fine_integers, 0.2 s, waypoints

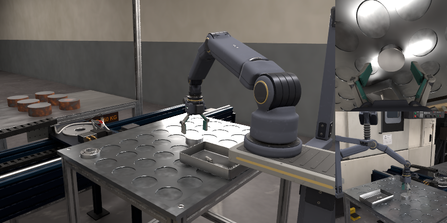R 587 -300 51, 0 0 -100, -38 -93 0, 93. Camera -172 654 456, 67 -70 -25, -72 -69 -1
58671,-30007,5107,-30791,6037,90,9296

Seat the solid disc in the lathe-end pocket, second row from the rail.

58711,-30027,5125,-30815,6026,-3,9600
